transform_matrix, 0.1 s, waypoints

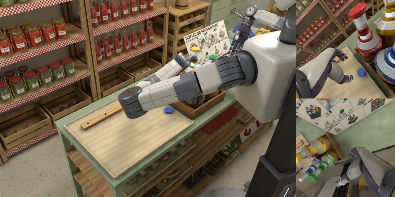R 576 -223 269, -57 75 -33, 37 -13 -92, 96, tips 15 -12 123, 21 106 124, 4 106 125, -13 107 122, -28 104 102. L 467 231 178, 1 -7 -100, -98 -21 0, 59, tips 15 -10 124, 24 -84 126, 6 -84 125, -10 -40 66, -21 -39 60. Base. Camera -550 753 963, 74 -30 -61, -37 -93 0
right matrix: 0.732 0.365 -0.575 0.576 0.652 -0.132 0.747 -0.223 0.197 -0.921 -0.335 0.269; gripper: 0.096; thumb: 0.015 -0.012 0.123; index: 0.021 0.106 0.124; middle: 0.004 0.106 0.125; ring: -0.013 0.107 0.122; little: -0.028 0.104 0.102
left matrix: 0.211 -0.977 0.010 0.467 -0.975 -0.211 -0.066 0.231 0.066 0.004 -0.998 0.178; gripper: 0.059; thumb: 0.015 -0.010 0.124; index: 0.024 -0.084 0.126; middle: 0.006 -0.084 0.125; ring: -0.010 -0.040 0.066; little: -0.021 -0.039 0.060
base: 0.000 0.000 0.000

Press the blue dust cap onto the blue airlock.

right matrix: 0.732 0.365 -0.575 0.577 0.653 -0.133 0.746 -0.222 0.196 -0.922 -0.335 0.269
left matrix: 0.204 -0.979 0.017 0.467 -0.977 -0.205 -0.067 0.225 0.069 -0.003 -0.998 0.135; gripper: 0.060; thumb: 0.016 -0.009 0.125; ring: -0.010 -0.041 0.065; little: -0.021 -0.039 0.059
